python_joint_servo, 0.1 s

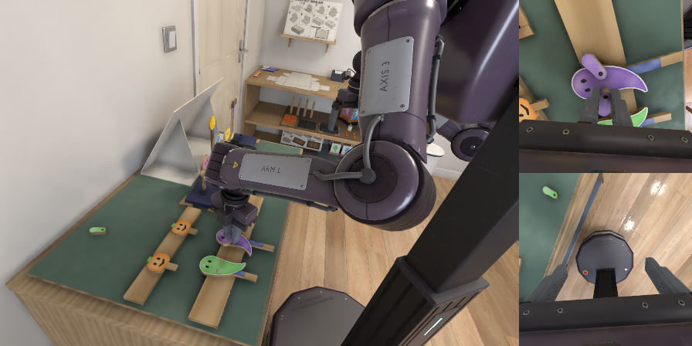R joints 0 0 -32 114 1 -114 31, 374 -36 1039, 0 0 -100, 0 -100 0, 110. L joints -47 16 32 105 -58 -50 -17, 153 412 848, 0 0 -100, -82 -57 0, 15. Torso joints 922. Base. Camera -296 553 1383, 75 -33 -57, -33 -94 11
right.servo_j([-0.001, 0.008, -0.561, 1.988, 0.015, -1.984, 0.547])
right.gripper.move(0.110)
left.servo_j([-0.816, 0.286, 0.551, 1.833, -1.016, -0.880, -0.289])
left.gripper.move(0.015)
torso.move(0.922)
base.move(0.000, 0.000, 0.000)

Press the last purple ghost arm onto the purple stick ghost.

left.servo_j([-0.806, 0.288, 0.556, 1.827, -1.041, -0.880, -0.275])
left.gripper.move(0.000)
